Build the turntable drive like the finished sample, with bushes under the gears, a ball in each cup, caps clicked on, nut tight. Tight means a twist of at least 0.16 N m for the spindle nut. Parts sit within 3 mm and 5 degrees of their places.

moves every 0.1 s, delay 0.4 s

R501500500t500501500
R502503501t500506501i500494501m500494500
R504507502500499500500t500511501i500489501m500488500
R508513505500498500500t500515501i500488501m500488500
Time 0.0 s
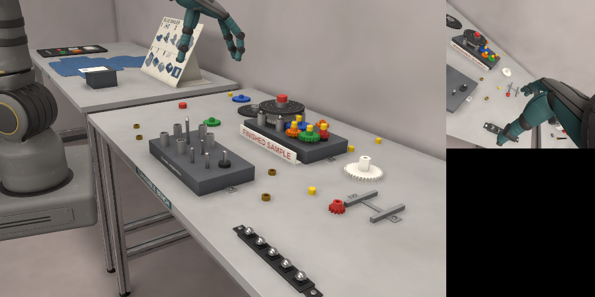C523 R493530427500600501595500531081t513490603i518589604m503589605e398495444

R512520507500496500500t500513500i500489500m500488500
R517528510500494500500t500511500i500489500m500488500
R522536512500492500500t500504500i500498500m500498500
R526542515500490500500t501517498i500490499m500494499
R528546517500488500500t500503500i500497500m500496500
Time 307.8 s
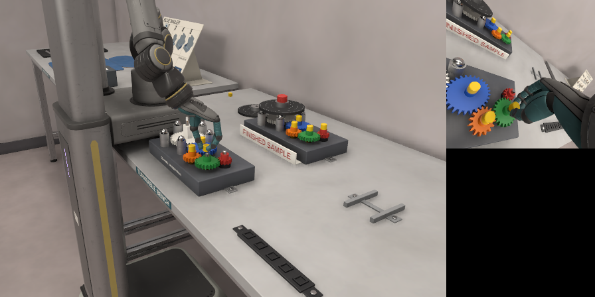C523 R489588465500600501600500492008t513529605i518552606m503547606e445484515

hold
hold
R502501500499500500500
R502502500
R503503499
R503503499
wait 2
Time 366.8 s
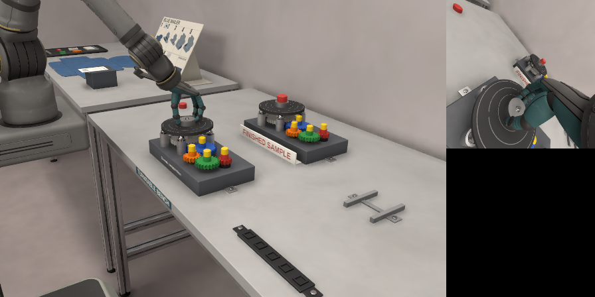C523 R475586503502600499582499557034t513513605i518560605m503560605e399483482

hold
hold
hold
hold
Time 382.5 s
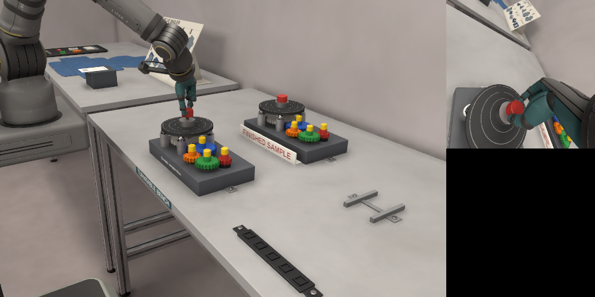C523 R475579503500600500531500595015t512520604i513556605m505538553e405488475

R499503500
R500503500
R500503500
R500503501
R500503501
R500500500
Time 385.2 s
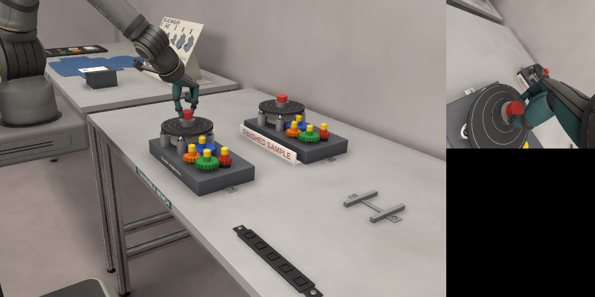C523 R475580503500600501572500569015t512519604i513556605m505538553e398483481

Rt500495500i500505500m500500502
Rt498496500i503505500m500500503
Rt493498500i508502500
Rt487503500i512497500m500500502
R500499500t486506500i513494500
Rt491508500i508493500m500500501
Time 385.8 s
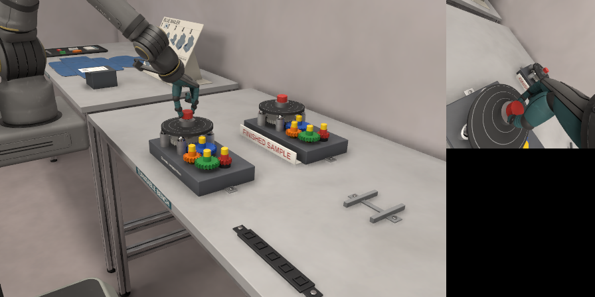C523 R475580503499600501572500569019t511517604i513558605m505538554e398483481

Rt499509500i501492499m500500501
Rt506511500i496490498
Rt508511500i494490498m500500501
Rt509507500i495493498
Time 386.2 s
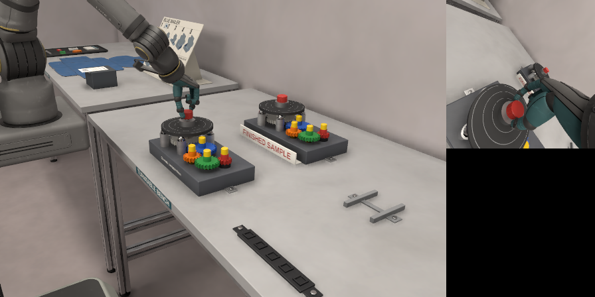C523 R475580503499600501572500569016t498518605i526556605m505538556e398483481

Ri495494498
Rt510506499i495494497
Rt510506499i494494498m500500501
Rt511507498i494494497
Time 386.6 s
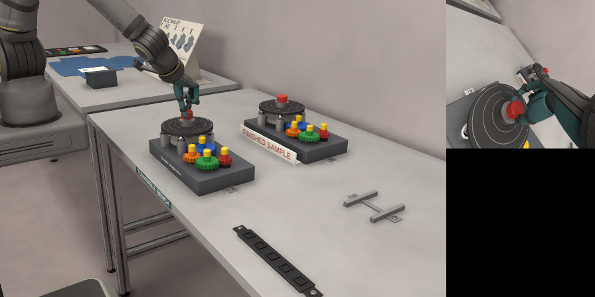C523 R475580503499600501572500569007t498524605i525550605m505538557e398483481

Rt511507498i494494497
Rt511509498i494493497
Ri495492498
Rt508510498
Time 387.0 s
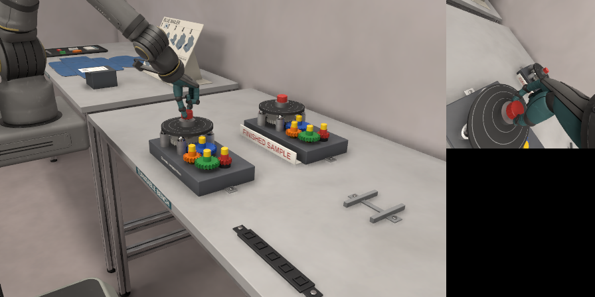C523 R475580503499600501572500569011t502521605i522552605m505538558e398483481

Rt503499500i498502500
Rt501496500i499504500
Ri500504500
Rt496498500i505502500
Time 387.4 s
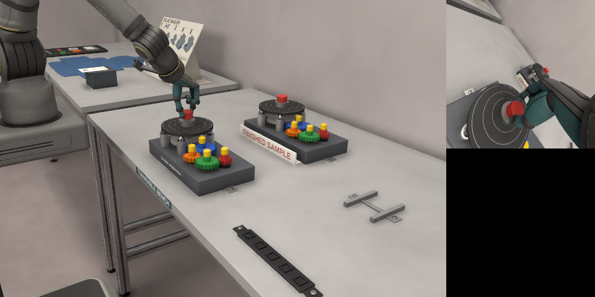C523 R475580503500600501572500569015t509519605i514556606m505538558e398483481

Rt490501500i511499500
Rt486505500i513495500
Rt488507500i510493500
Rt496509499i504492499
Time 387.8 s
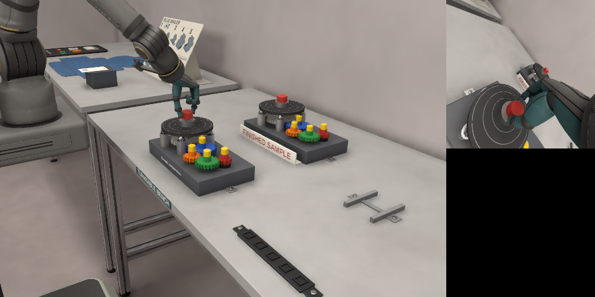C523 R475580503499600501572500569020t511516605i513559606m505538558e398483481

Rt504510499i498491498
Rt508511499i494490497
Rt509507500
hold
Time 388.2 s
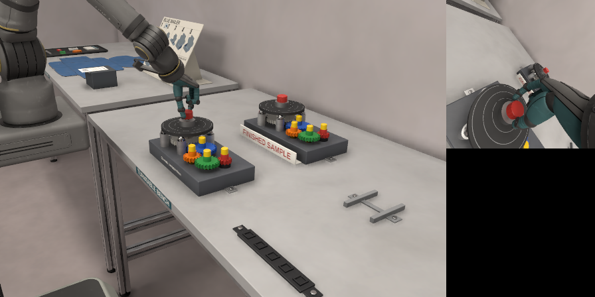C523 R475580503499600501572500569014t497519605i527554606m505538558e398483481

Rt509506500i495494498
Rt510506499i495494498
Rt511506499i494494498
Rt511507498i494494497
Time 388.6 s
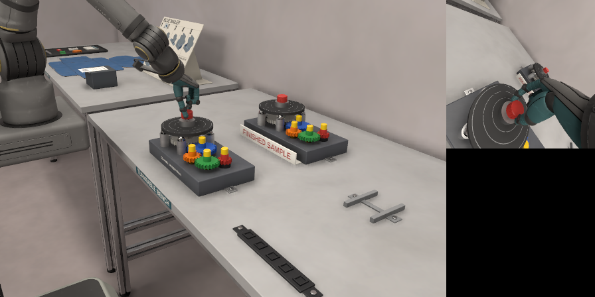C523 R475580503499600501572500569007t499524604i525550605m505538558e398483481

Rt511508498i494494497
Rt510509498i494493497
Rt509510498i496492498
Rt504500500i496501500
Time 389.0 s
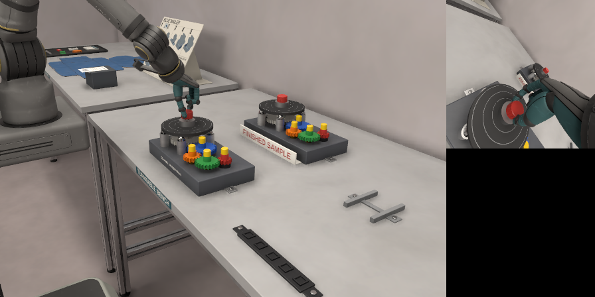C523 R475580503500600501572500569012t503521605i521553606m505538558e398483481

Rt503497500i499503500
Rt501496500i500504500
Rt497497500i503503500
R501501500t491500500i508500500
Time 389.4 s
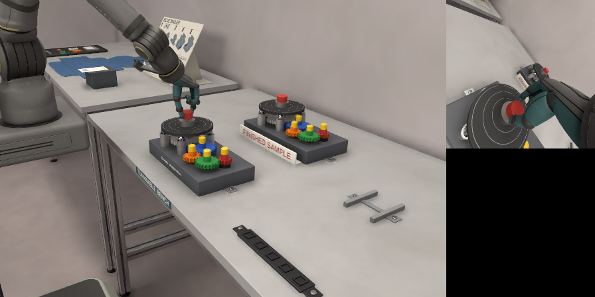C523 R475580503500600501572500569015t510519605i513556605m505538558e398483481

Rt487504500i513496500
Rt487507500i513494500
Rt493508500i507493500
Rt501509500i500491499
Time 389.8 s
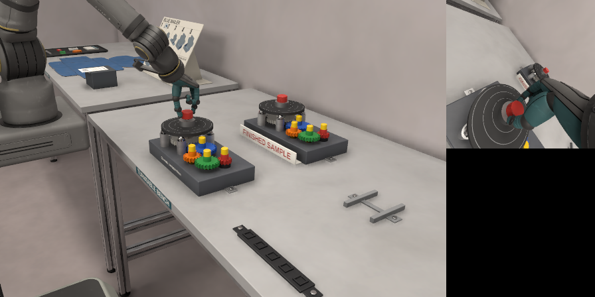C523 R475580503499600501572500569021t510515605i514560605m505538558e398483481

Rt507511500i495489498
Rt508510499i494490497
Rt509506500i495493498
Ri495494498
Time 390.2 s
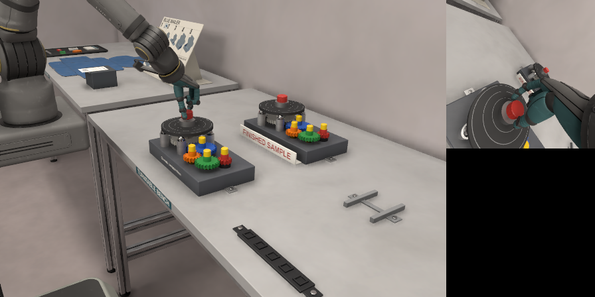C523 R475580503499600501572500569012t496521605i528553606m505538558e398483481

Rt510506499i494494497
Rt511506498i494495497
Rt511507498i493494497
Rt511508498i494494497
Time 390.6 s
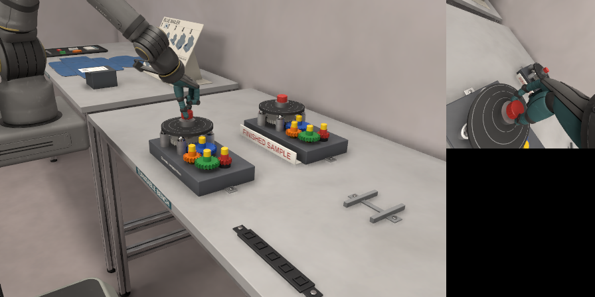C523 R475580503499600501572500569008t499523605i525550605m505538558e398483481

Rt510509498i494493497
Rt510510498i496492498
R500499501
Rt502499500i498502500
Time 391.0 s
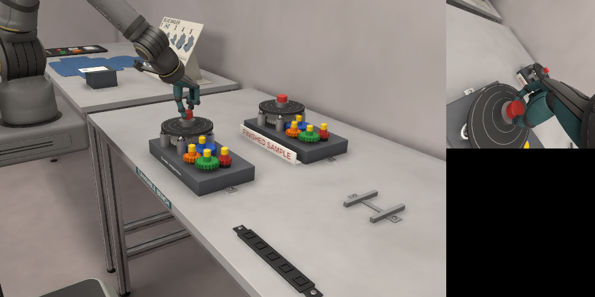C523 R475581503499600501572500569013t504520604i519554605m505538558e398483481

Rt501496500i499505500
Rt499496500i501504500
R500500500t494499500i506502500
Rt488502500i511498500
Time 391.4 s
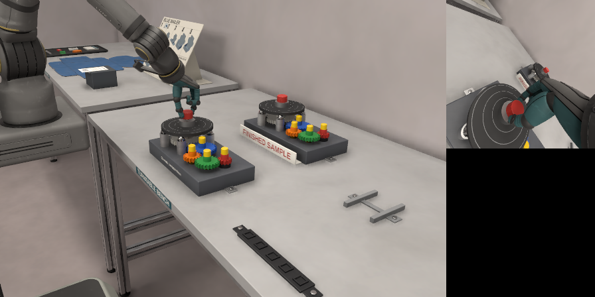C523 R475580503500600501572500569016t511518605i513556606m505538558e398483481

Rt486506500i513494500
Rt490507500i509493500
Rt498509499i503492499
Rt505511499i497490498
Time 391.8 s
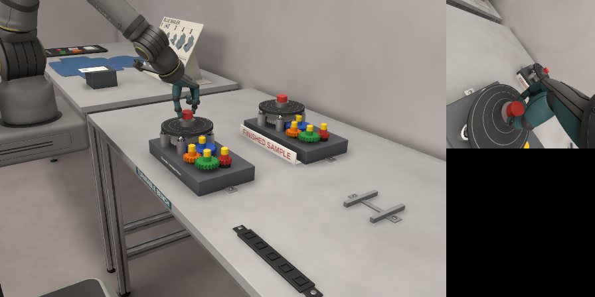C523 R475580503500600501572500569021t508515605i516560606m505538558e398483481

Rt508511499i494489497
Rt509507500i495493498
hold
Rt509506500i495494498
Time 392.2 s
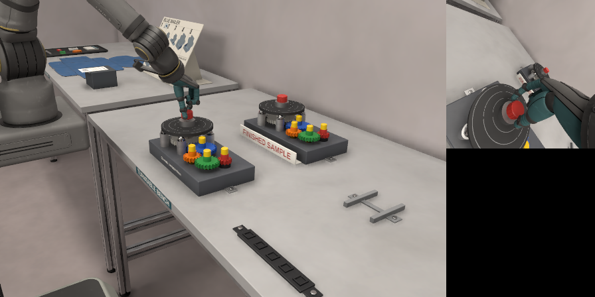C523 R475580503499600501572500569009t497523605i527552605m505538558e398483481

Rt510506499i494494498
Rt511507499i494495498
Rt511508498i494494497
Rt511509498i494493497
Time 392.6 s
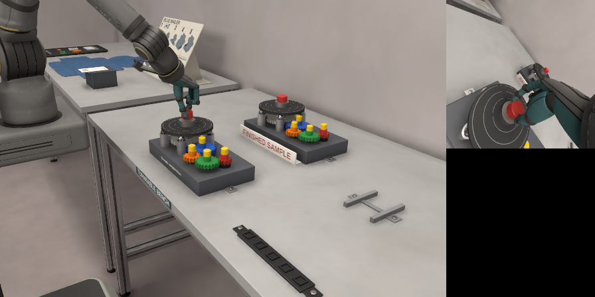C523 R475580503499600501572500569008t499523605i524550605m505538558e398483481

Ri495492497
Rt508510498i496491498
Rt504500500i498501500
Rt502497500i499504500
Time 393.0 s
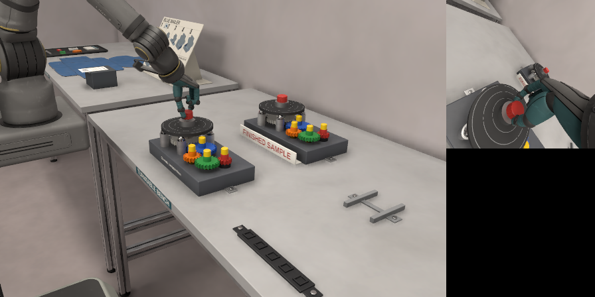C523 R475580503500600501572500569014t505520605i518554606m505538558e398483481

Rt501496499i501504499
Rt497498500i504503500
Rt490501500i509500500
Rt486505500i513496500
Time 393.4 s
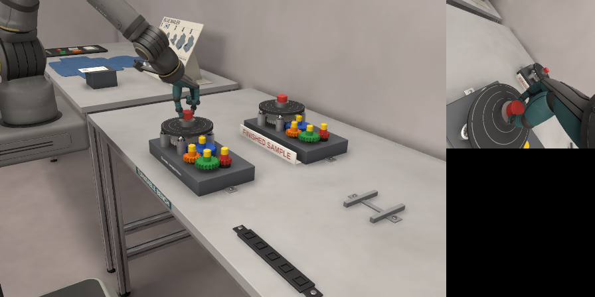C523 R475580503500600501572500569017t511518605i513557606m505538558e398483481

Rt487507500i512493500
Rt495508500i506492500
Rt502510500i498491499
Rt508511499i494489497
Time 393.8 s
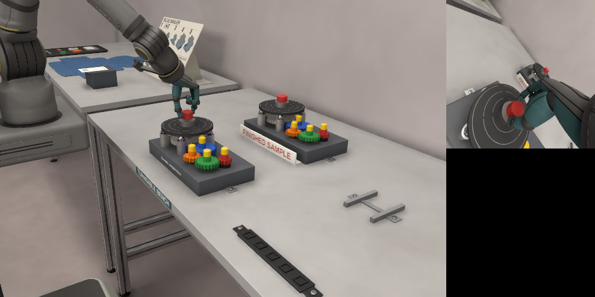C523 R475580503499600501572500569020t505516605i519560606m505538558e398483481

Rt509508500i494492498
hold
Rt509506500i495494498
Rt510506499i495494497
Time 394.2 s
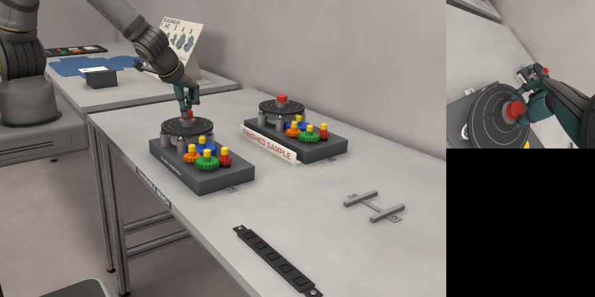C523 R475580503499600501572500569008t497524605i526550605m505538558e398483481

Ri494494497
Rt511507498i494494497
Rt511508498i494493497
Rt510509498i495493498
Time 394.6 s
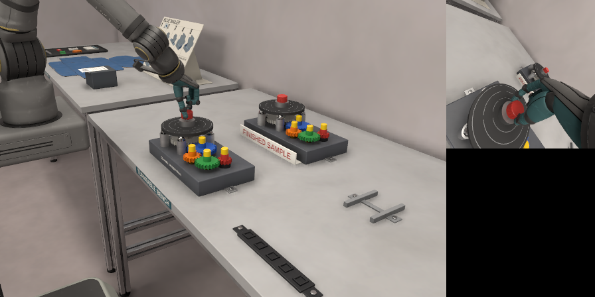C523 R475580503499600501572500569009t500523605i524551606m505538558e398483481

Rt509510498i496492498
Rt504500500i497501500
Rt502498500i499503500
Rt501496500i500504500
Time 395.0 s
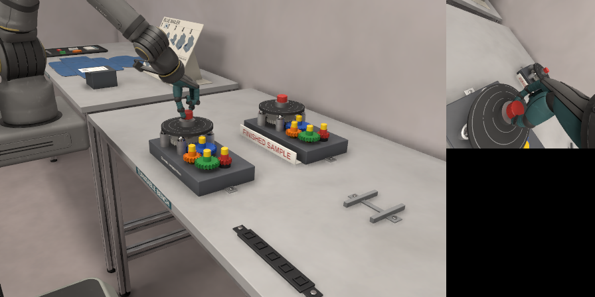C523 R475580503499600501572500569014t506519605i517555605m505538558e398483481

Rt498497500i502503500
Rt493499500i507500500
Rt488503500i511497500
Rt487506500i512494500
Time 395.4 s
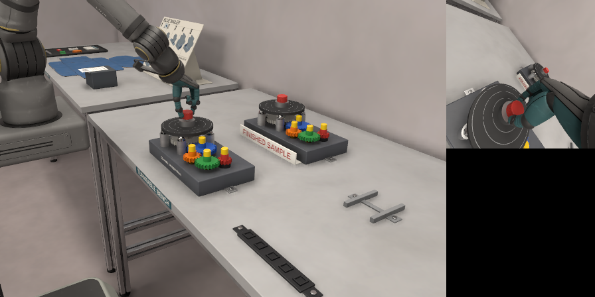C523 R475580503500600501572500569018t510517605i514558606m505538558e398483481

Rt493508499i508493499
Rt500509500i501492499
Rt506511499i495490498
Rt508511499i494490497
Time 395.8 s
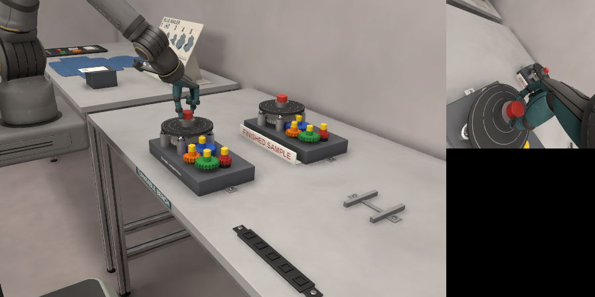C523 R475580503499600501572500569019t501516605i522558606m505538558e398483481

Rt509507500i496493498
hold
Ri496494498
hold
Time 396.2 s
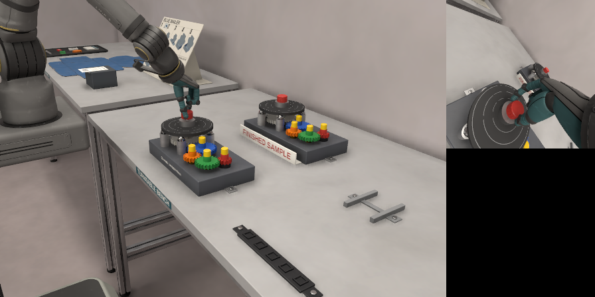C523 R475580503499600501572500569007t498524605i525550605m505538558e398483481

hold
Rt508507499i496494498
hold
Rt508507499
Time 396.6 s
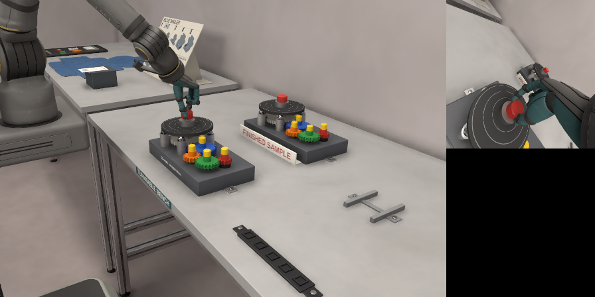C523 R475580503499600501572500569008t500523605i525550605m505538558e398483481

hold
Rt504508499i498494498
Rt500502500i500500499
Rt497498500i502504500
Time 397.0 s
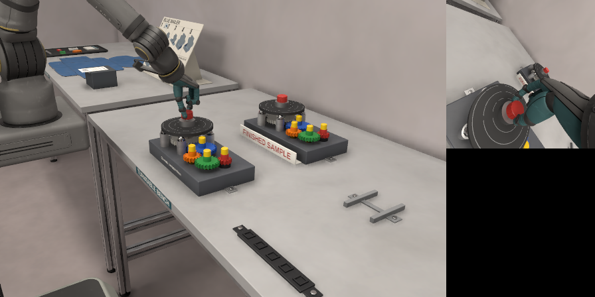C523 R475580503499600501572500569010t501522605i523552605m505538558e398483481

Rt499497500i502505500
Rt503496500i498505500
Rt508495500i493505500
Rt511496500i490504500
